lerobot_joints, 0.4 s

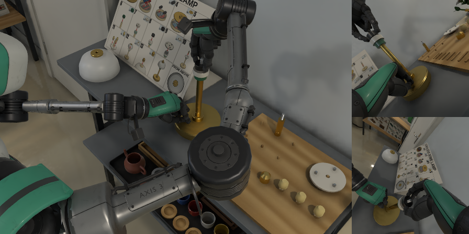R joints 115 37 -86 72 112 -72 -24, 609 -113 217, 0 -1 -100, 50 87 -1, 27, tips 15 26 124, 24 69 125, 6 67 125, -10 43 56, -22 42 51. L joints 54 20 -62 105 2 -56 50, 565 -94 21, 46 -24 -86, -76 40 -51, 0, tips 9 -54 119, 16 -58 127, 6 -44 70, -10 -42 61, -21 -40 56. Torso joints 200. Base. Camera -13 -540 770, 55 45 -71, 64 -77 1
{"right_j1.pos": 115.0, "right_j2.pos": 36.8, "right_j3.pos": -86.0, "right_j4.pos": 71.7, "right_j5.pos": 112.0, "right_j6.pos": -72.4, "right_j7.pos": -24.1, "right_grip.pos": 28, "right_thumb_x.pos": 15.1, "right_thumb_y.pos": 26.2, "right_thumb_z.pos": 124.2, "right_index_x.pos": 23.8, "right_index_y.pos": 68.7, "right_index_z.pos": 125.5, "right_middle_x.pos": 6.5, "right_middle_y.pos": 66.9, "right_middle_z.pos": 125.3, "right_ring_x.pos": -10.4, "right_ring_y.pos": 42.7, "right_ring_z.pos": 55.9, "right_little_x.pos": -21.7, "right_little_y.pos": 41.6, "right_little_z.pos": 51.1, "left_j1.pos": 54.5, "left_j2.pos": 20.0, "left_j3.pos": -62.3, "left_j4.pos": 105.5, "left_j5.pos": 2.4, "left_j6.pos": -55.9, "left_j7.pos": 49.7, "left_grip.pos": 0, "left_thumb_x.pos": 9.2, "left_thumb_y.pos": -53.8, "left_thumb_z.pos": 118.8, "left_index_x.pos": 15.5, "left_index_y.pos": -58.0, "left_index_z.pos": 127.2, "left_middle_x.pos": 6.5, "left_middle_y.pos": -44.4, "left_middle_z.pos": 69.5, "left_ring_x.pos": -9.8, "left_ring_y.pos": -41.5, "left_ring_z.pos": 61.2, "left_little_x.pos": -21.1, "left_little_y.pos": -40.0, "left_little_z.pos": 55.9, "t1.pos": 199.9, "forward.pos": 0.0, "left.pos": 0.0, "turn_left.pos": 0.0}

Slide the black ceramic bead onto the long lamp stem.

{"right_j1.pos": 114.4, "right_j2.pos": 36.5, "right_j3.pos": -86.0, "right_j4.pos": 71.0, "right_j5.pos": 112.0, "right_j6.pos": -72.2, "right_j7.pos": -24.7, "right_grip.pos": 12, "right_thumb_x.pos": 16.0, "right_thumb_y.pos": 37.7, "right_thumb_z.pos": 121.3, "right_index_x.pos": 23.5, "right_index_y.pos": 62.9, "right_index_z.pos": 123.6, "right_middle_x.pos": 6.2, "right_middle_y.pos": 62.0, "right_middle_z.pos": 122.9, "right_ring_x.pos": -10.7, "right_ring_y.pos": 43.0, "right_ring_z.pos": 55.8, "right_little_x.pos": -21.3, "right_little_y.pos": 41.5, "right_little_z.pos": 51.0, "left_j1.pos": 54.1, "left_j2.pos": 19.6, "left_j3.pos": -62.9, "left_j4.pos": 103.2, "left_j5.pos": 3.1, "left_j6.pos": -55.3, "left_j7.pos": 49.5, "left_grip.pos": 0, "left_thumb_x.pos": 15.5, "left_thumb_y.pos": -47.7, "left_thumb_z.pos": 122.4, "left_index_x.pos": 18.0, "left_index_y.pos": -41.7, "left_index_z.pos": 122.2, "left_middle_x.pos": 6.5, "left_middle_y.pos": -43.9, "left_middle_z.pos": 69.3, "left_ring_x.pos": -10.0, "left_ring_y.pos": -41.5, "left_ring_z.pos": 60.7, "left_little_x.pos": -20.7, "left_little_y.pos": -40.0, "left_little_z.pos": 56.1, "t1.pos": 199.0, "forward.pos": -0.2, "left.pos": 0.0, "turn_left.pos": 0.0}
